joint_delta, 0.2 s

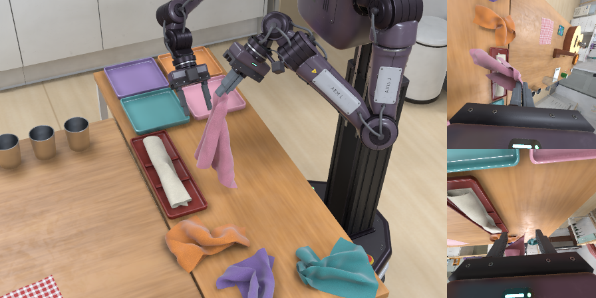R joints 24 48 -42 95 -64 3 20, 423 -111 118, 0 71 -70, -100 1 0, 60. L joints 5 16 -26 139 -24 -99 -37, 447 97 330, 67 0 -74, 74 -1 67, 2. Torso joints 791. Base. Camera 1023 1300 1339, -33 -67 -67, -91 42 3

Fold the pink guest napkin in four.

R467508515532539486520470 L500501500501500500501501 B500500500
